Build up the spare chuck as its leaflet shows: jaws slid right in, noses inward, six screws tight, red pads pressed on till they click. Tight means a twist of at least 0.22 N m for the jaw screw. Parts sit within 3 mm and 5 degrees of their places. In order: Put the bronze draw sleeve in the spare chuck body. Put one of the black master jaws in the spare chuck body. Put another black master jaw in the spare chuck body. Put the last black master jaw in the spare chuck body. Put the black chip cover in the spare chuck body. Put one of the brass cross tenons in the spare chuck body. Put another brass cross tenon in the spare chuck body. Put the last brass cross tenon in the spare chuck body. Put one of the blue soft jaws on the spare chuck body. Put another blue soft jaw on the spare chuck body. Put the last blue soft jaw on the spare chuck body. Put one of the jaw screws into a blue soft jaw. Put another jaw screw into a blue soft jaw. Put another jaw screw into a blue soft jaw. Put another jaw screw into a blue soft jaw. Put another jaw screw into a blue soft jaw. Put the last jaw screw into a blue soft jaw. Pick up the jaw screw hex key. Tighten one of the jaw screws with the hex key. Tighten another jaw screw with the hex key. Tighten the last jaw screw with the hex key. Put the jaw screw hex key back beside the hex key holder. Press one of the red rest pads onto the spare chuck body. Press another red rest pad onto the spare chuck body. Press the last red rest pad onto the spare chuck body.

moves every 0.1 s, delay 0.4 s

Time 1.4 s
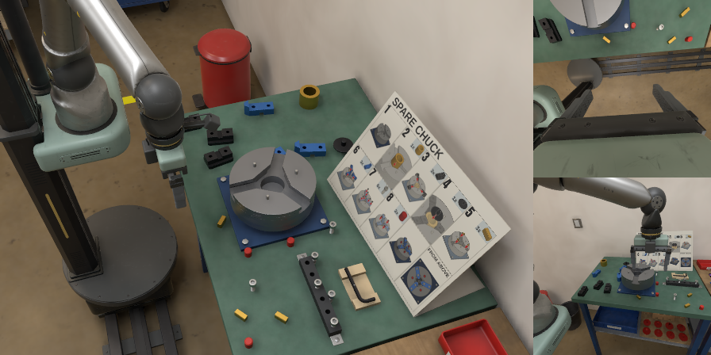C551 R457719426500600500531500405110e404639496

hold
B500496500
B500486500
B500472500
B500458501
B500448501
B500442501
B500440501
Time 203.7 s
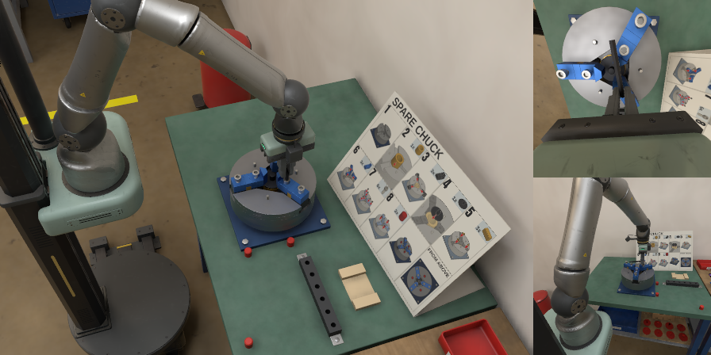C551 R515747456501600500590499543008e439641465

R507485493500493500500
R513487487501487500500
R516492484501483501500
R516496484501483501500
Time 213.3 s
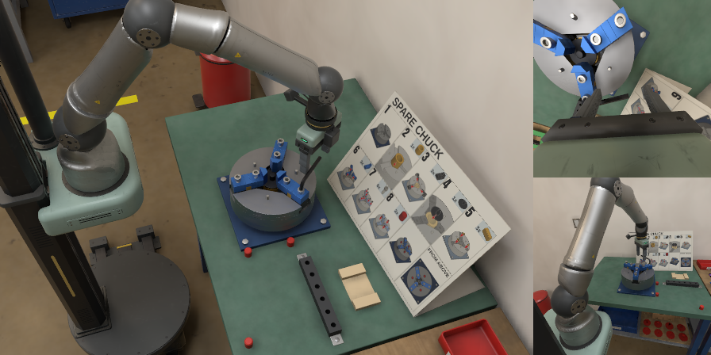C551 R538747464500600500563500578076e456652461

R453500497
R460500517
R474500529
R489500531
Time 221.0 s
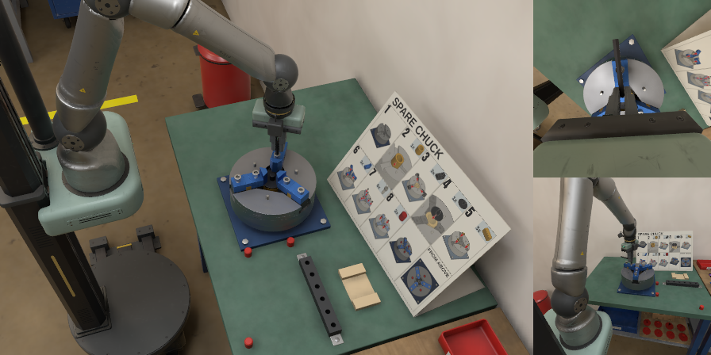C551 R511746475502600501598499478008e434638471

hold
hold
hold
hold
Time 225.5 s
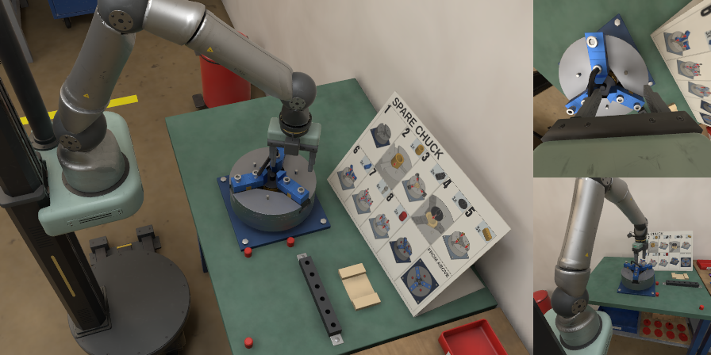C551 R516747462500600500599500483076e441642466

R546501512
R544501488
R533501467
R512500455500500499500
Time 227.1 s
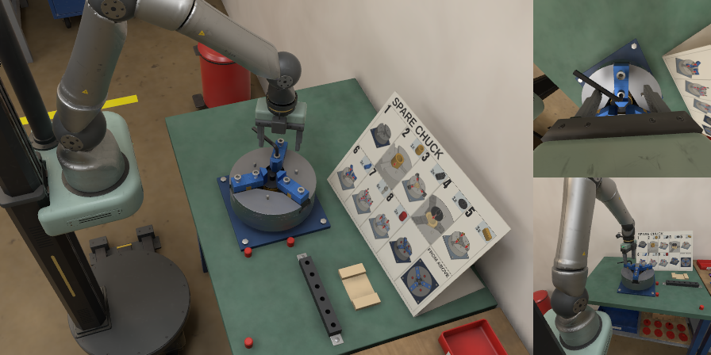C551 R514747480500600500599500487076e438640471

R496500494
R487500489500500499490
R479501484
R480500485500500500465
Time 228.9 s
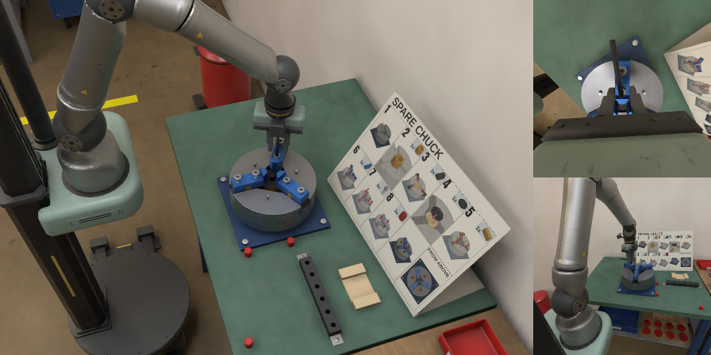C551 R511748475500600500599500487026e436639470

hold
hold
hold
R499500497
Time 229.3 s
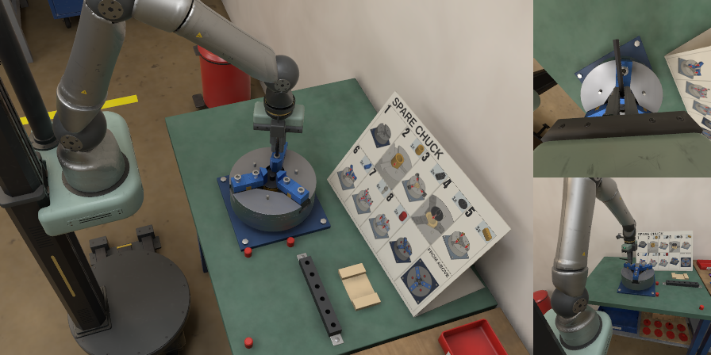C551 R511748475500600500600500492008e435639470

R499499495500502500500
R500499496500511500500
R501499498500520501500
R501500500499525501500
R501500500499526500500
R501500499499527500500
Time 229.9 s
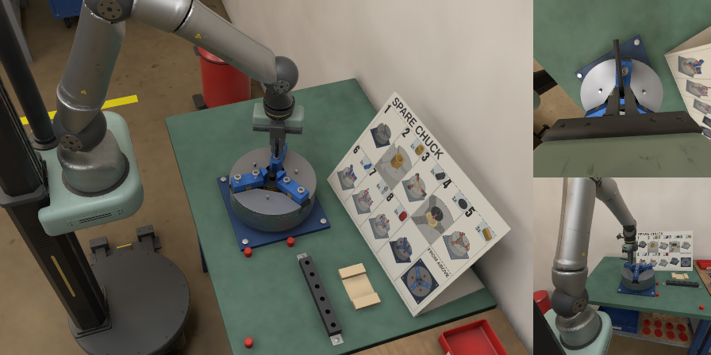C551 R511747474500600500599500489008e435639469

R501500499500525501500
R501500500500516501500
hold
R500500500500503501500
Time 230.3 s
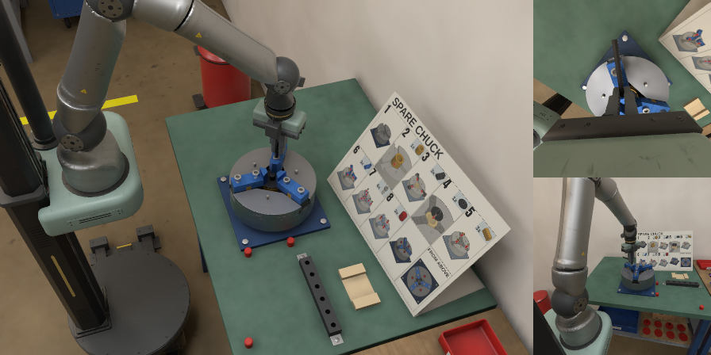C551 R511747474501600500587499450008e435639471

hold
hold
R500500500500492501500
R500500500500484501500
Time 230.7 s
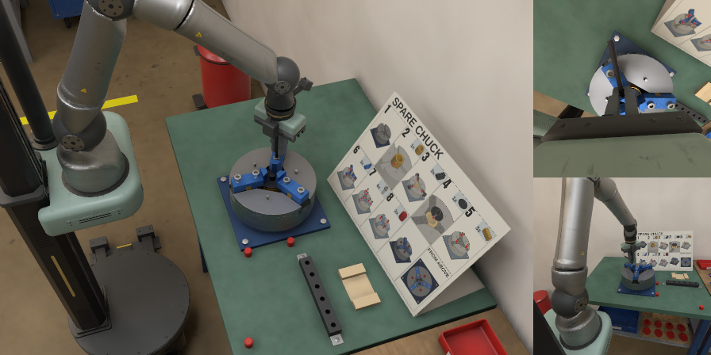C551 R511747474501600500580499440009e436639471

R500499501500488500500
R500497500
R499490499
R497485497
R489485488501502500500
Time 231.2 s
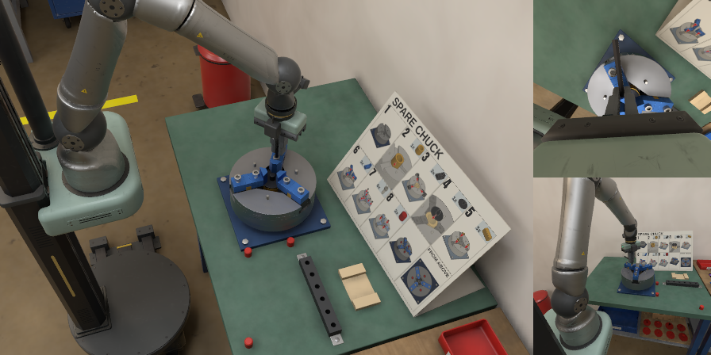C551 R511747474500600500588500453008e436639471

R481489478501504500500
R476493472501504500500
R477496473501504500500
R484503481500503500500
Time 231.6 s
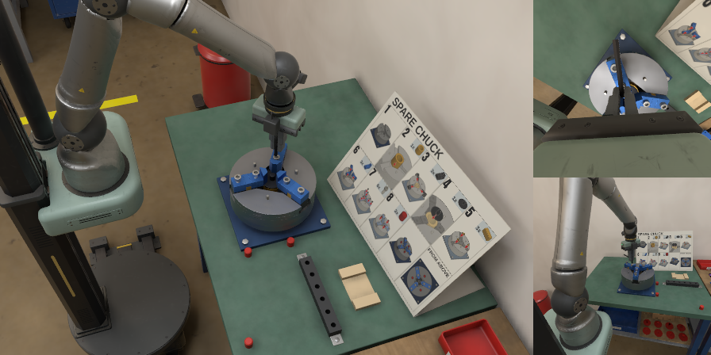C551 R510743473500600500588500453008e433638471

R492508490
R497507496
hold
hold
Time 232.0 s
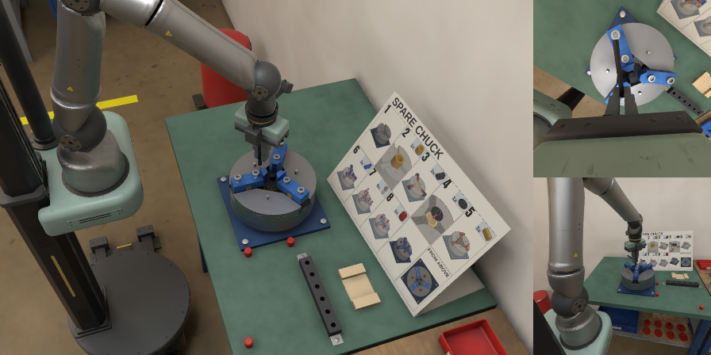C551 R500741461501600501585500447008e423635469

hold
hold
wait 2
R500501500500501499500
R500503501500502499500
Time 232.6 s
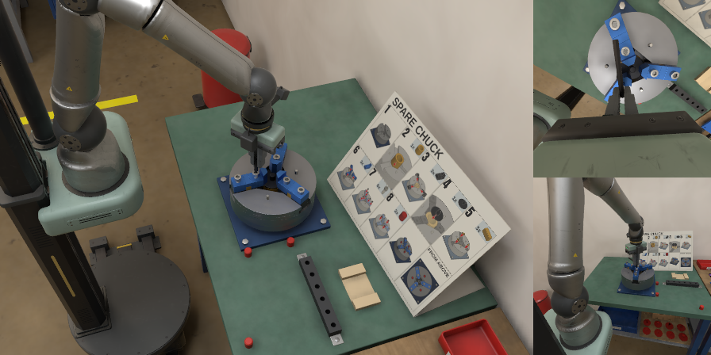C551 R499743460501600501585500447008e423635469

R500505501
R500506500
R500505499
R500504500500500499500
R500504500
hold
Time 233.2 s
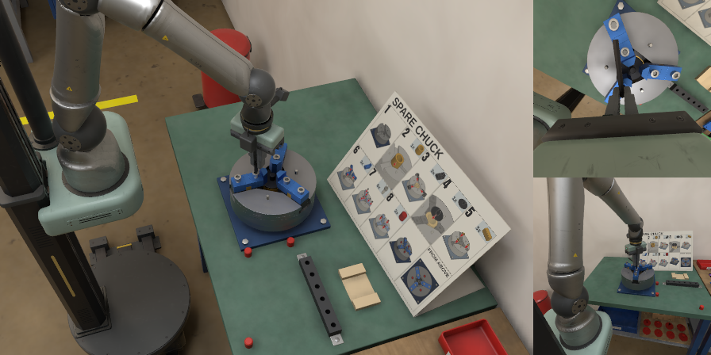C551 R499744460501600501584499446008e424635469

hold
R500500500500500500540
R500500500500500500540
R500500500500500500540
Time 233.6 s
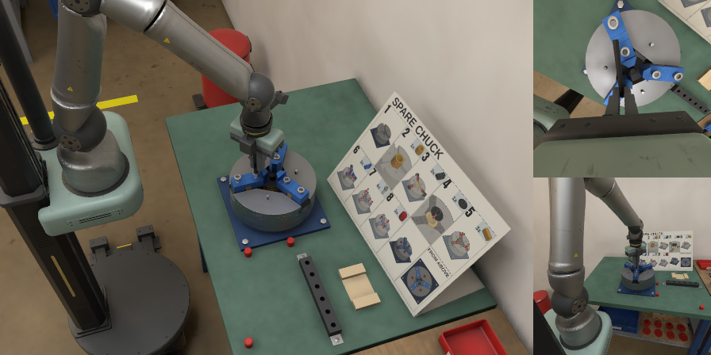C551 R499746460502600501584499446008e425635469

R500500500500500500536
hold
hold
R501500501
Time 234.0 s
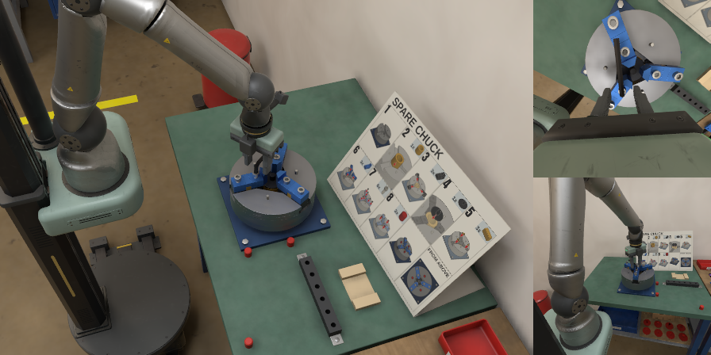C551 R499746460502600501584499446048e425635469

R506499506499500501500
R513499510499500502500
R524500510
R532500504
R536500489
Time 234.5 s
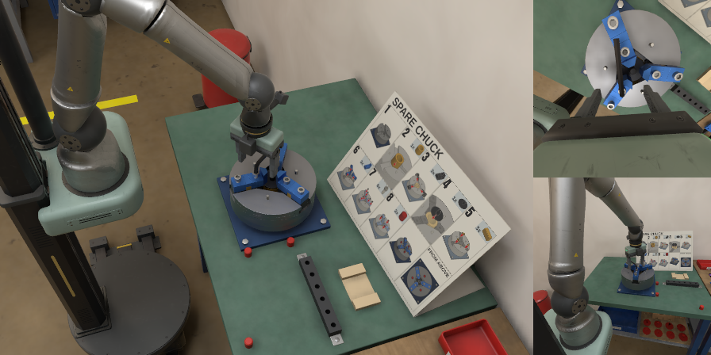C551 R499746460502600501584499446076e425636469

R534501472500499500500
R518501458
R496500454
R473499463
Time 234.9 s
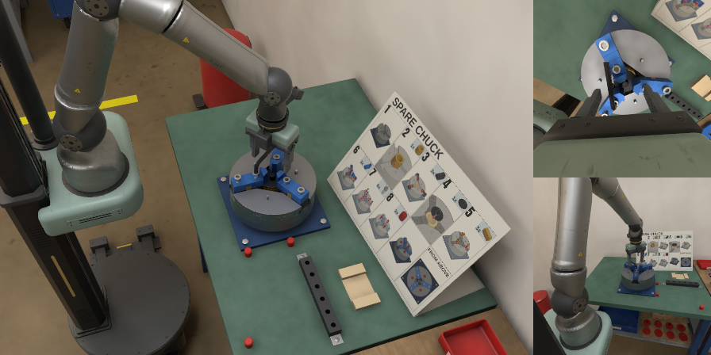C551 R511746463500600500584500446076e436639468

R458500479
R455500504500499500500
R461500526
R480500541
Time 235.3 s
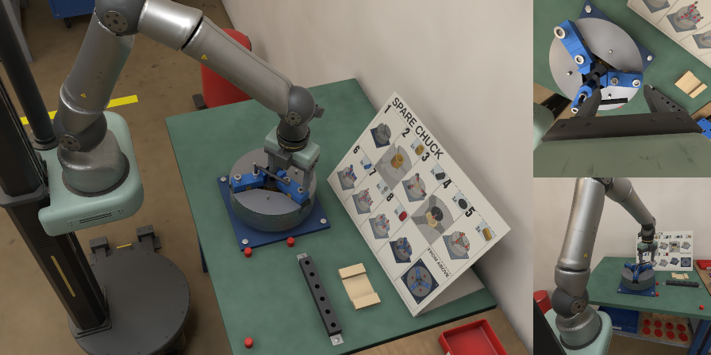C551 R516746447500600500584500446076e440642463

R501500547
R525501539
R541501523500499500500
R546501498
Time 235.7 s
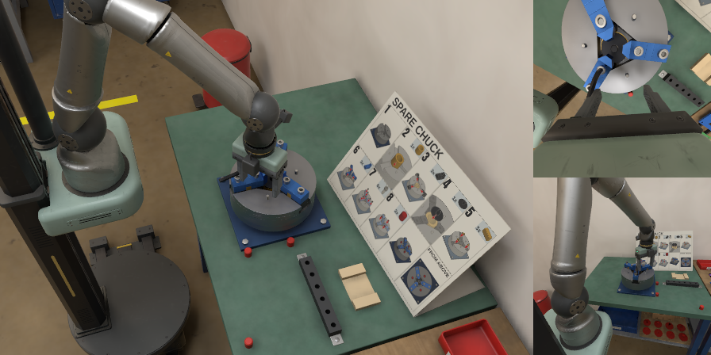C551 R497746450500600500585500447076e424635467

R540500477
R522500460
R501500453
R477500460500499500500
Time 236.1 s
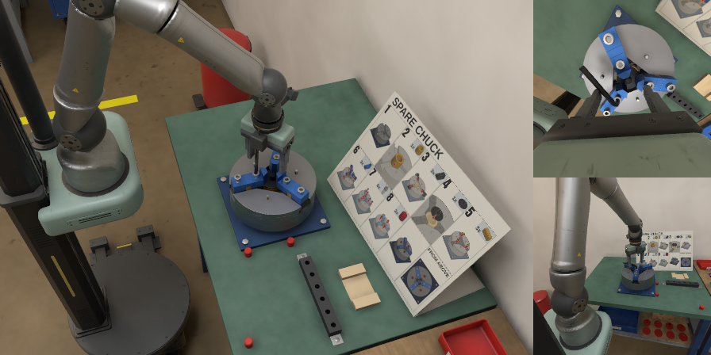C551 R510746463500600500585500448076e436639468

R460500476
R454500501
R458500522
R477500539500499500500
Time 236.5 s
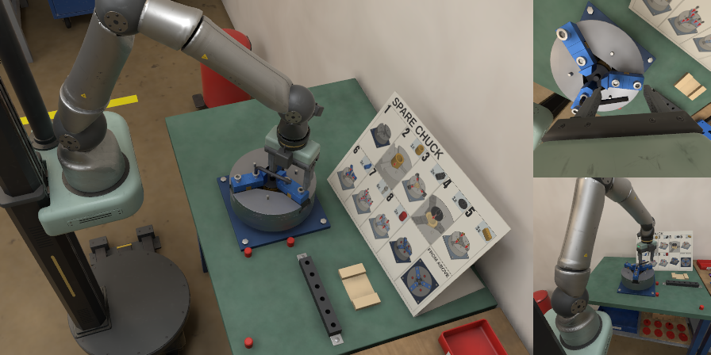C551 R515746446500600500585500448076e438641462

R498500547
R522501540
R539501526
R546501502
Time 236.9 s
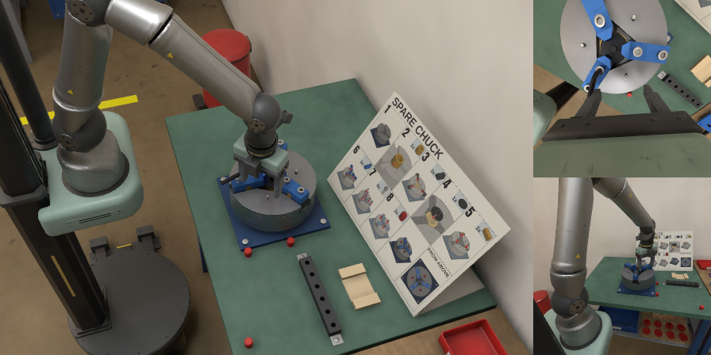C551 R498746449500600500586500449076e425635466

R542500481500499500500
R525500462
R504501453
R480500458
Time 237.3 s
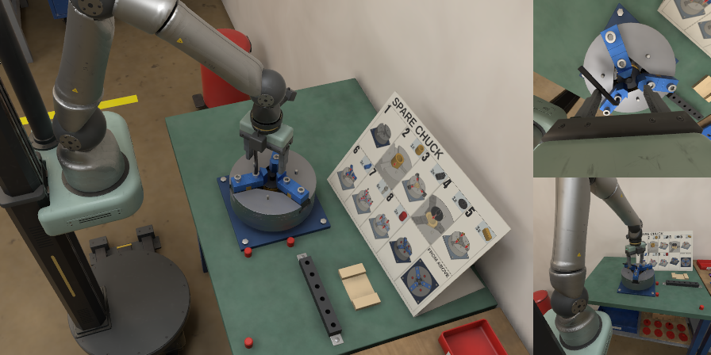C551 R509747464500600500586500450076e435639467

R462500473
R454499496500499500500
R457500518
R474500537
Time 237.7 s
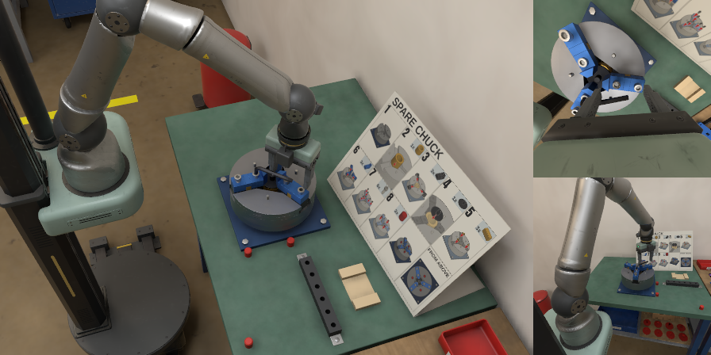C551 R517747449500600500587500450076e441642463

R494500547
R518501542500499500500
R536501530
R545501507
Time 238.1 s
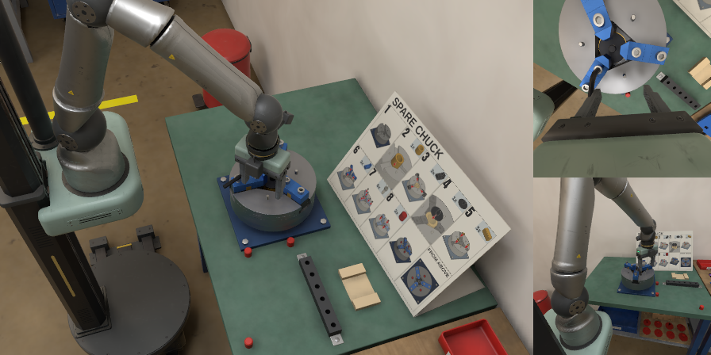C551 R500747446500600500587500451076e427636464

R544500484
R529500463500499500500
R508501454
R483500457
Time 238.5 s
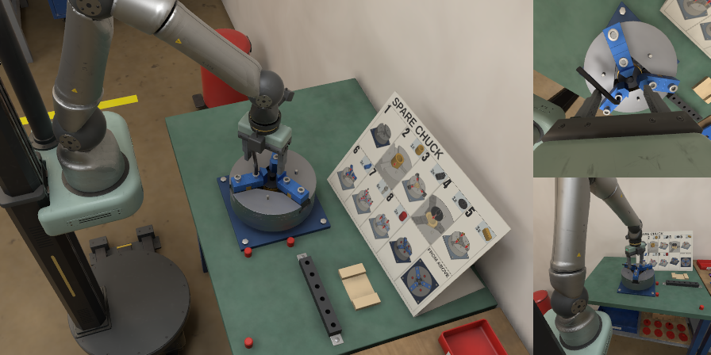C551 R505747463500600500587500452076e431637468

R465500469
R455499493
R456500515500499500500
R471500535
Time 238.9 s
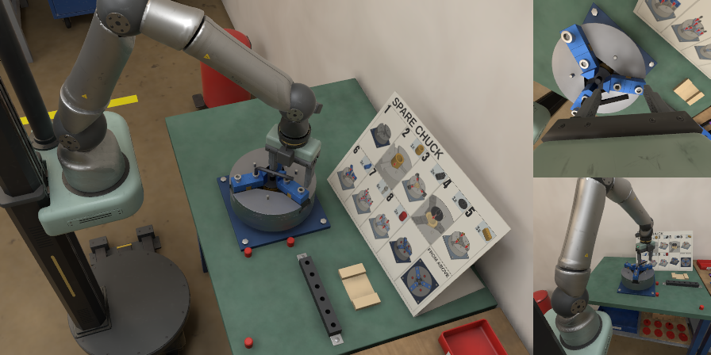C551 R517747448500600500588500453076e439641461

R489500545
R509501542
R523500531
R528501517
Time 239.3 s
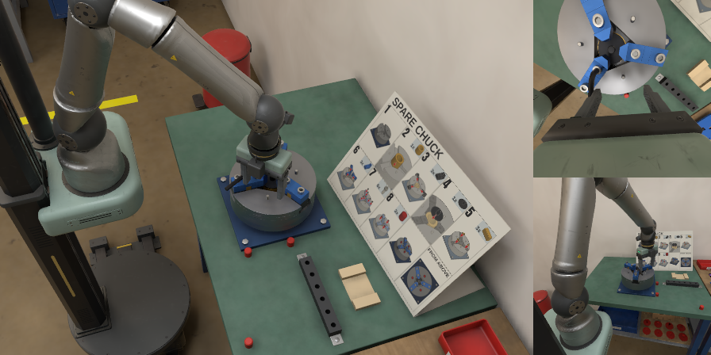C551 R499747448501600500588500453076e426636465

R525500506
R517500499
R509500497
R498500496
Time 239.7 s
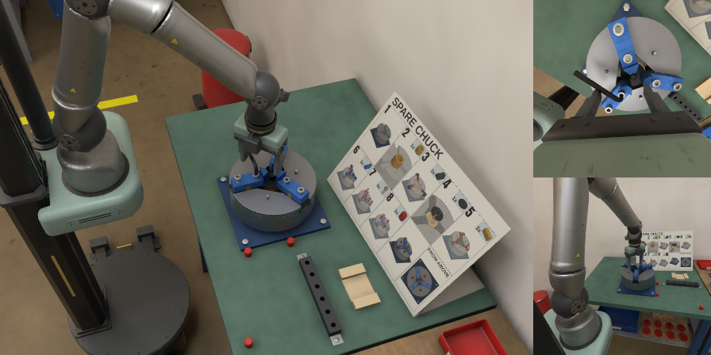C551 R502747463500600500588500453076e428637468

R489500495500499500490
R479500493
R474501492500500500474
R479501493
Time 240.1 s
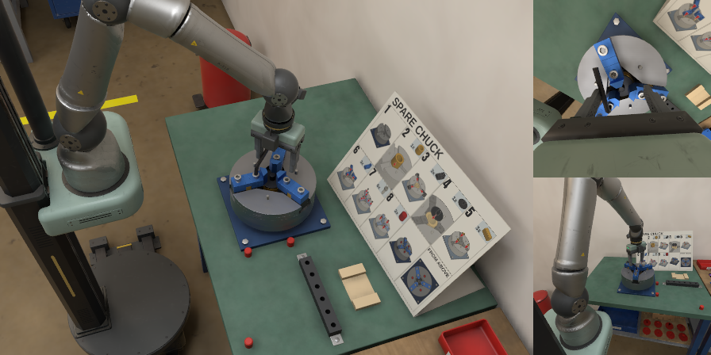C551 R510747464500600500588500453076e435639467

R489500496
R496500499
hold
R500500500500500500486
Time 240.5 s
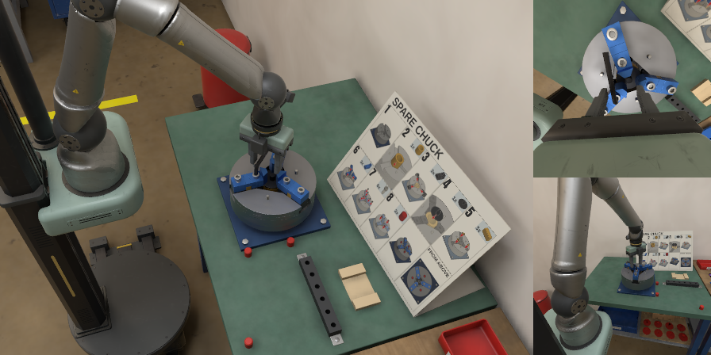C551 R501747461500600500589500454040e427636467

hold
hold
hold
hold
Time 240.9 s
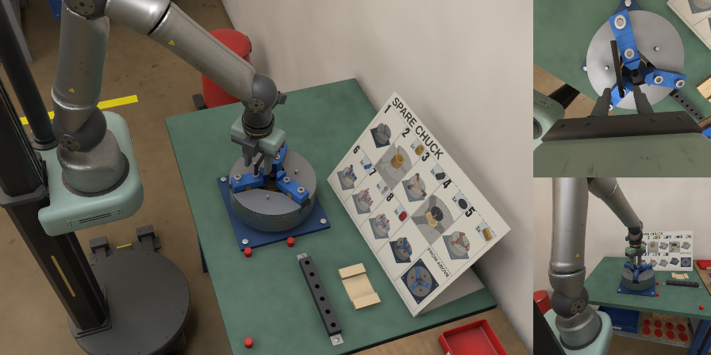C551 R499747460500600500589500454027e426636468

hold
R499500500500500500474
hold
hold
R500500500
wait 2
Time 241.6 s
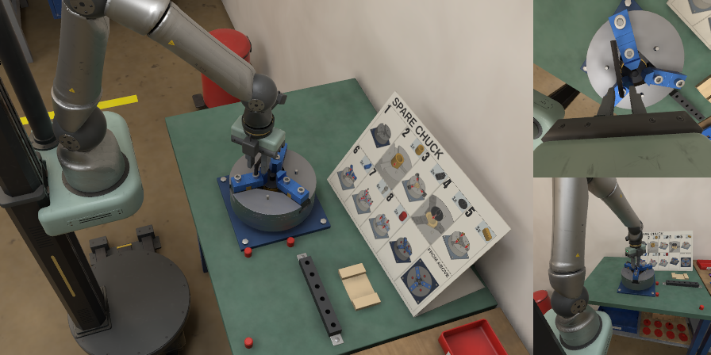C551 R499747460500600500589500454008e426636468

R501500499500510500500
R501500499500520500500
R501500499500524500500
R501500499499524500500
R501500499500524501500
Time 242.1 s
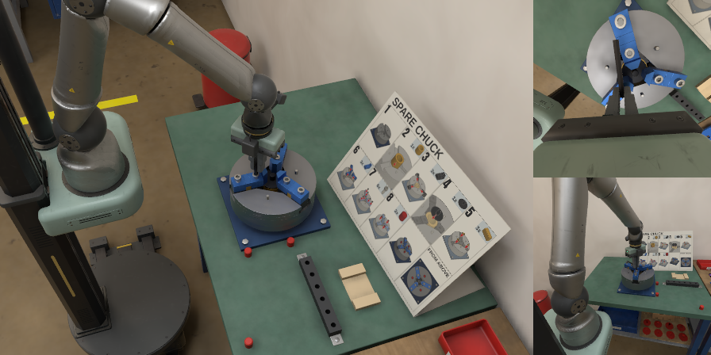C551 R499747460500600500588500452008e426636468

R501500499500523501500
R501500499500515501500
hold
hold
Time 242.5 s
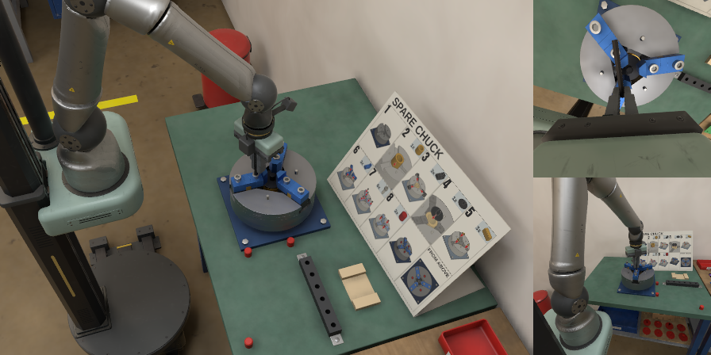C551 R500747460501600500567499426008e426636468

R500500500
hold
hold
R500500500500493500500
R500500501500486500500
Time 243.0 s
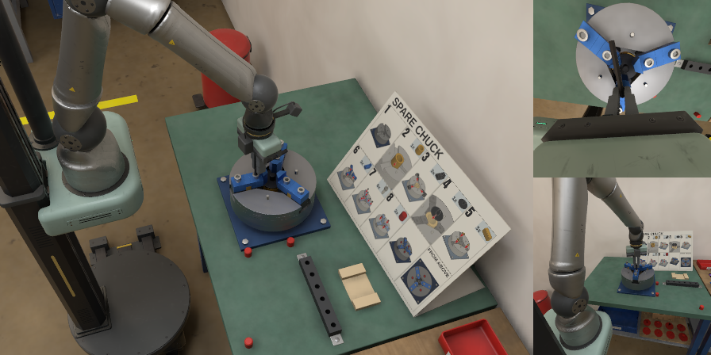C551 R500747459500600500554500416008e427636469

R500500501500490501500
R500498500500496500500
R500493500
R498487499
R491485497
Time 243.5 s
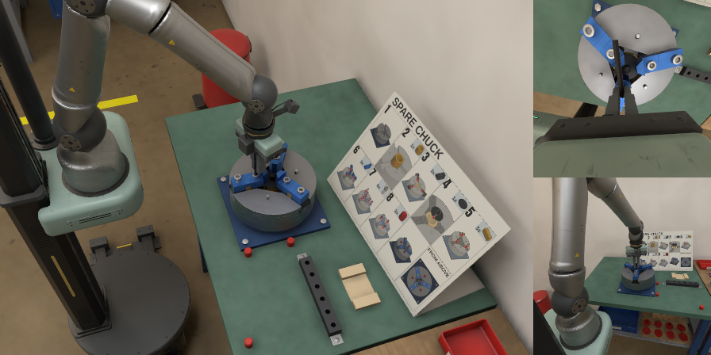C551 R500747460500600500565500424008e427636468

R483487495501501500500
R478491493
R479496493501501500500
R486503495
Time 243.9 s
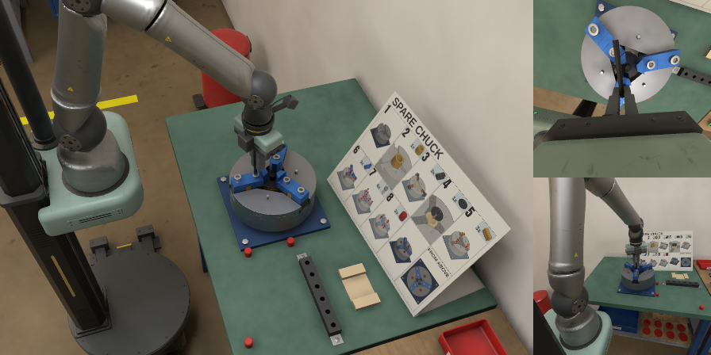C551 R498743459501600500565499424008e423635469

R493507498
R498506499
hold
R500500500
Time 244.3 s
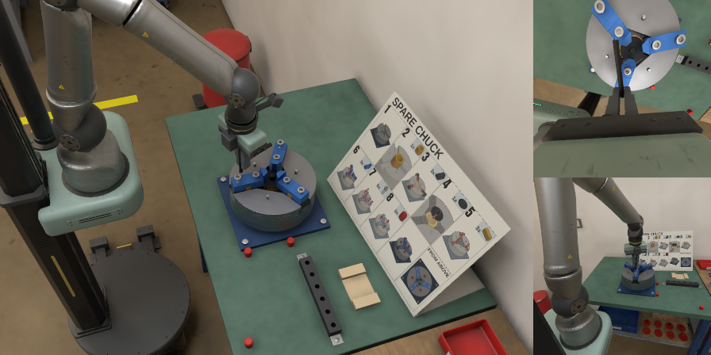C551 R490741457501600501564500423008e416633470

hold
R500500500500500499500
hold
R500499500
hold
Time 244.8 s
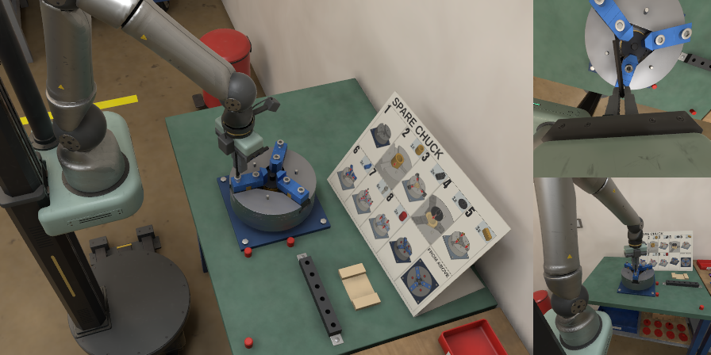C551 R489743456501600501564501423008e415633469

hold
hold
R500501500
R500503500499501499500
R500505500
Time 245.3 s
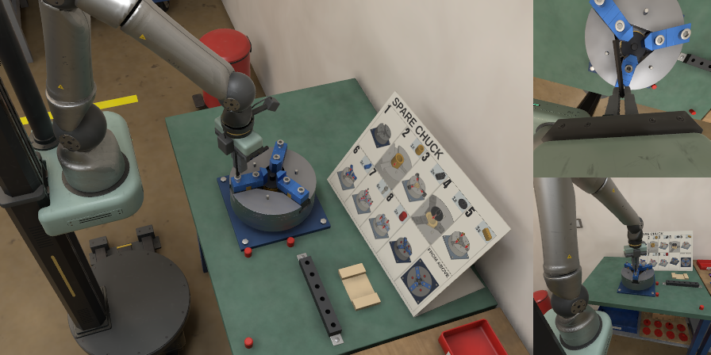C551 R489743456501600501564500423008e415633470

R499505501500501499500
R500505501
R500505500
R500504500
hold
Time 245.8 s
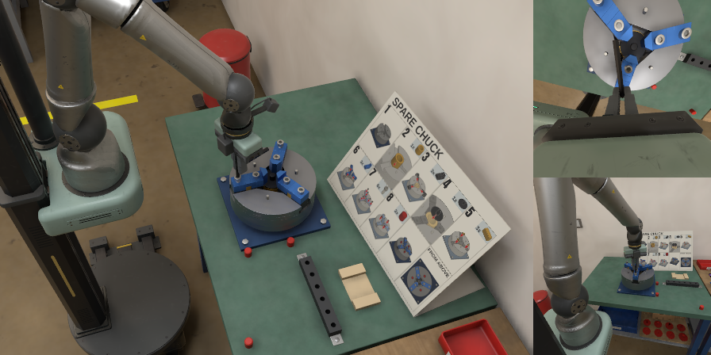C551 R489744456503600500563499423008e415633470

hold
R500500500500500500540
R500500500500500500540
R500500500500500500540
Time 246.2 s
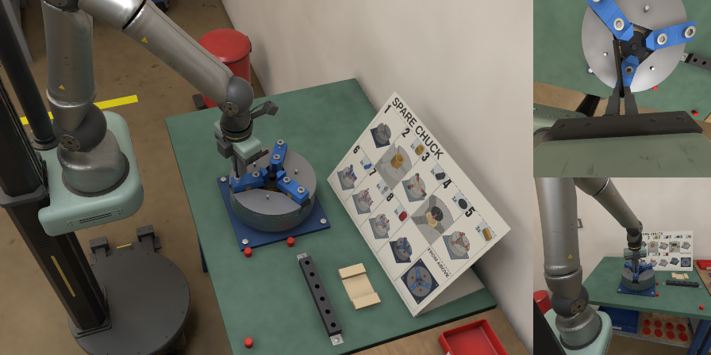C551 R489746456503600500563499423008e416633469

R500500500500500500528
hold
hold
R501500501
R508499503500500502500
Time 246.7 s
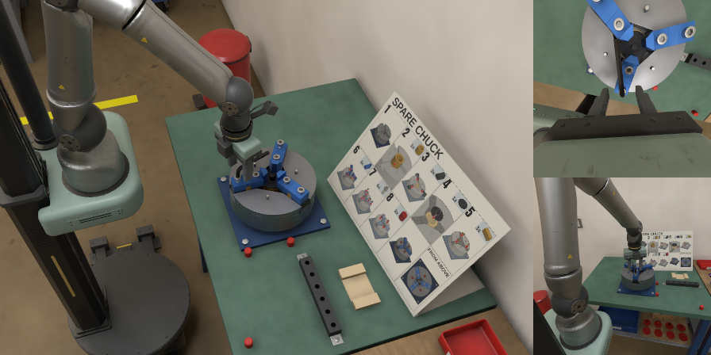C551 R489746456503600500563499422073e416633469

R516499505499500503500
R525500502
R531500494
R530500477
R524501462500499500500
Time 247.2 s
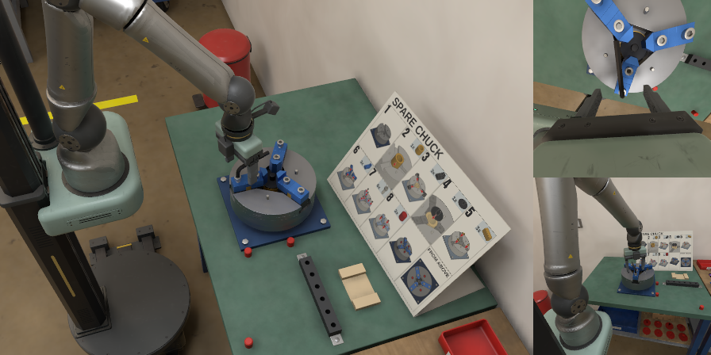C551 R490746457502600500563499423076e418634469

R503500455
R482500457
R462500474
R454500494
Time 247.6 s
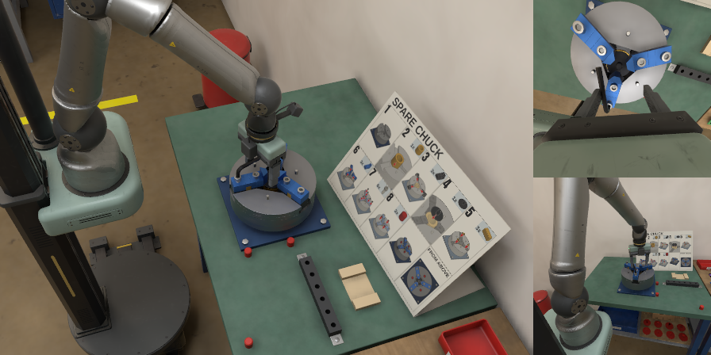C551 R504746451500600500563500423076e431638465

R458500519500499500500
R471500537
R494500545
R516500544
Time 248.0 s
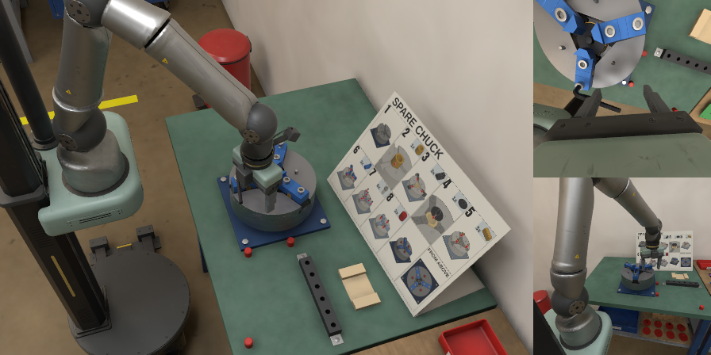C551 R497746437500600500564500423076e426636463

R536501529
R547501509500499500500
R543501484
R531500465e527510482
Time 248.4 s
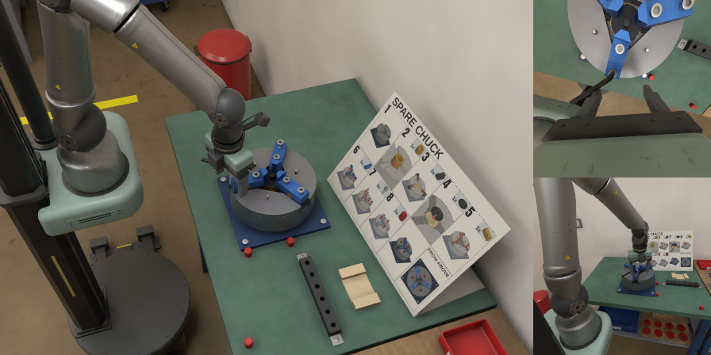C551 R486746452500600500565499424076e416633469

R508500454e511505482
R486500454500499500500
R465500471
R454500490
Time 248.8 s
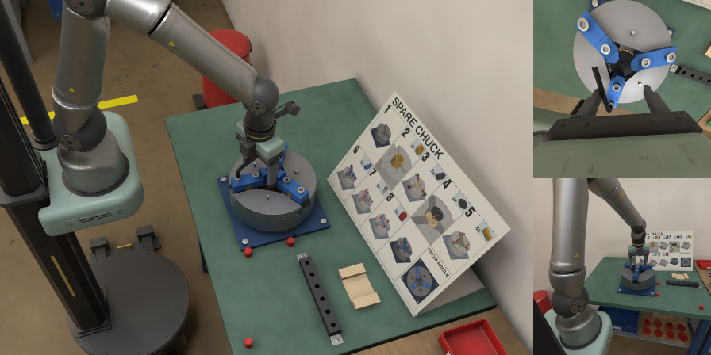C551 R503746452500600499565500424076e431638464

R457500514
R468500534500499500500
R490500545
R512500545
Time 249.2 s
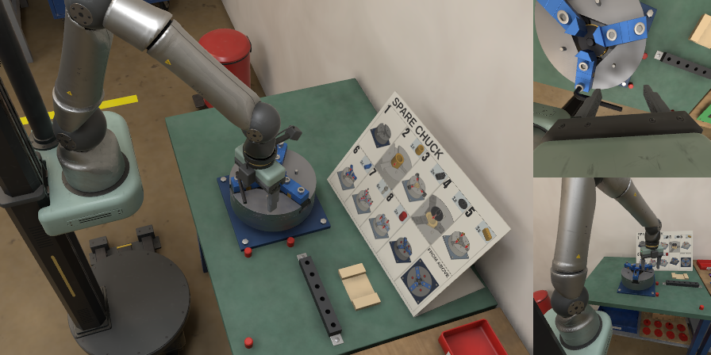C551 R498746437499600500566500425076e427636462

R533501532
R545501513
R545501488
R534500468
